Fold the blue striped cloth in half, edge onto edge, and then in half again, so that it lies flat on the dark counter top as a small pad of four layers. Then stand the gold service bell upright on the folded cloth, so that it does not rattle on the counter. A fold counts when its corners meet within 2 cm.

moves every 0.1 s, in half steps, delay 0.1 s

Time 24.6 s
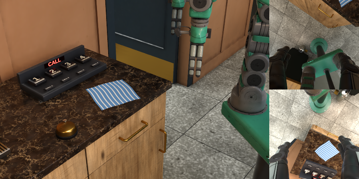C531 R546645624500600500479500402126t500425646i512574647m488574647e607576610 L553646535500600500521500598126t500575645i512426647m488426647e613580517

hold
R491508497500510500500t500506500i500494500m500494500
R479520493500524500500t500512500i500489500m500489500
R470528491500534500500t500511500i500489500m500489500
R467530487500536500500t500509499i500490499m500490499
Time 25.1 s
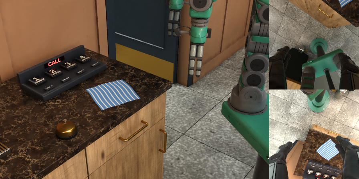C531 R543648623500600500468500405114t500434646i512565647m488565647e605576609 L553646535500600500521500598126t500575645i512426647m488426647e613580517

R466530489500536500500t500507500i500489500m500489500
R466530489500538502500t500506500i500489500m500489500
R468528489500538502500t500506500i500488500m500488500
R470528489500536502500t500506500i500489500m500489500
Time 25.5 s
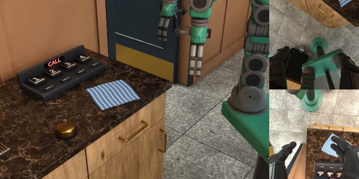C531 R535655620500600500443500418092t500443646i512552647m488552647e597579605 L553646535500600500521500598126t500575645i512426647m488426647e613580517

R470530489500536500500t500507500i500489500m500489500
R468532489500536500500t500508500i500488500m500488500
R466532489498536502500t500509500i500488500m500488500
R468530489500536502500t500509500i500488500m500488500
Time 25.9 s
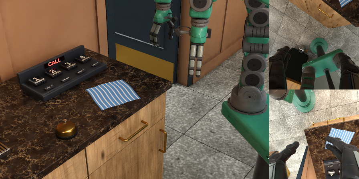C531 R529661618501600500423501436069t500452646i512538647m488538647e589582602 L553646535500600500521500598126t500575645i512426647m488426647e613580517

R470530489500536500500t500509500i500495500m500495500
R469530487500536500500t500509500i500495500m500495500
R468528489500536502500t500512500
R468528489500538502500t500503499i500496499m500496499e468520481
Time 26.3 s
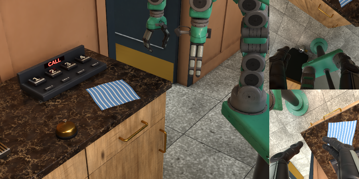C531 R522668615501600500409501459050t500463646i512530647m488530647e581586599 L553646535500600500521500598126t500575645i512426647m488426647e613580517

R468530489500538502500t500510498i500491498m500491498e467522481
R466532489500536502500t500504500i500500499m500500499
R466530489500536502500t500508499i500497499m500497499
R468530489500536500500t500500501i500504501m500504501
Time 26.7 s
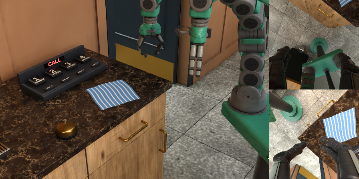C531 R514674613500600501401500486036t500471645i512525646m488525646e574590595 L553646535500600500521500598126t500575645i512426647m488426647e613580517

R470528489498536500500
R468528489500536502500
R468530489500536502500
R470532489500536500500
